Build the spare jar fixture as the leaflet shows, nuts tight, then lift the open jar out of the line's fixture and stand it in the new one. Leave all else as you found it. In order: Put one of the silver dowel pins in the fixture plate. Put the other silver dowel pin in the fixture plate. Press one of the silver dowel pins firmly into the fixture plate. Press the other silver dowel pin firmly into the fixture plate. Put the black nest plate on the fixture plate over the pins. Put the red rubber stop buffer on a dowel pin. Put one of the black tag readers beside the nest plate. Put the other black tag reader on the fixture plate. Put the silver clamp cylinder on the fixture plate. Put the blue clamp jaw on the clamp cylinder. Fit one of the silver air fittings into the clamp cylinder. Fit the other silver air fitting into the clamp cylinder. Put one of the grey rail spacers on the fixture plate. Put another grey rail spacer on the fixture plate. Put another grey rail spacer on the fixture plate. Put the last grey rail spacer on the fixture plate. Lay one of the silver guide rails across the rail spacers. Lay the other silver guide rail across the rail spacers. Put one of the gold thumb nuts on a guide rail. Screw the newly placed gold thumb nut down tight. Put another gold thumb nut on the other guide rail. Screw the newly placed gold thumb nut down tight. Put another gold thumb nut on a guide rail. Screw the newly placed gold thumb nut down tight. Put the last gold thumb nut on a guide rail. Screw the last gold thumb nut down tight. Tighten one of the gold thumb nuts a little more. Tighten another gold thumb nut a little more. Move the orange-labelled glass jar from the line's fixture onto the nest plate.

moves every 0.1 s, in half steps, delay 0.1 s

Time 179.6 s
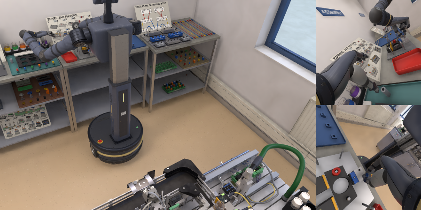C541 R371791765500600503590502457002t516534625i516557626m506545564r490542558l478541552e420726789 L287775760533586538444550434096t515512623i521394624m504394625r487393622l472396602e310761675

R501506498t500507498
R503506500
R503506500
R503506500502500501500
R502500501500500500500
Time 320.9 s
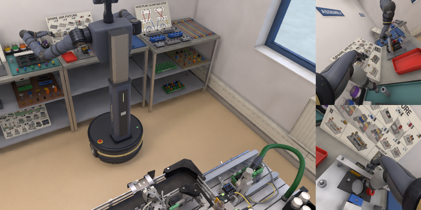C541 R359794789498600500447498585029t515525624i524568626m506569625r490541560l478541554e443722803 L287775760533586538444550434096t515512623i521394624m504394625r487393622l472396602e310761675

Rr500500502l500500503
Rr500500502l500500502
Rr500500502
Rr500500502
Rr500500502l501500501
R500498500r500500502
R501484498
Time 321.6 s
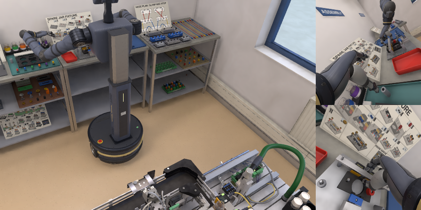C541 R359794789498600500447498585029t515525624i524569626m506569625r490541565l479540559e443722803 L287775760533586538444550434096t515512623i521394624m504394625r487393622l472396602e310761675

R504468498r500499501l500500501
R506450502
R512442507
R522452523
R535470539
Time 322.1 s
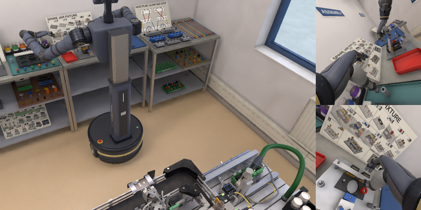C541 R362781792497600501447498585029t515525624i524569626m506569625r490540566l479539560e448714805 L287775760533586538444550434096t515512623i521394624m504394625r487393622l472396602e310761675

R547486550498500499500
R552494557
R553500558
R552502560
R554500564500500497500
